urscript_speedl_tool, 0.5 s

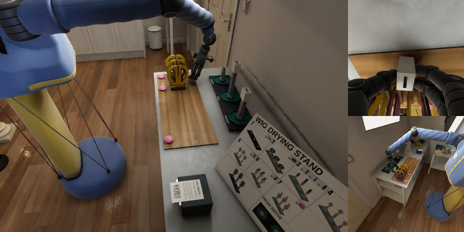R 112 692 1162, -34 94 1, -3 0 -100, 26, tips 0 -26 176, 15 24 178, -15 23 178. Base. Camera 1556, -2 68 74, 100 2 0

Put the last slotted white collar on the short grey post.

speedl(in_tool([0.013, -0.001, -0.061, 0.07, 0.00, 0.19]), a=5)
rq_move(236)
set_thumb([0.000, 0.000, 0.000])
set_index([0.000, 0.000, 0.000])
set_middle([0.000, 0.000, 0.000])
set_base([0.000, 0.000, 0.000])
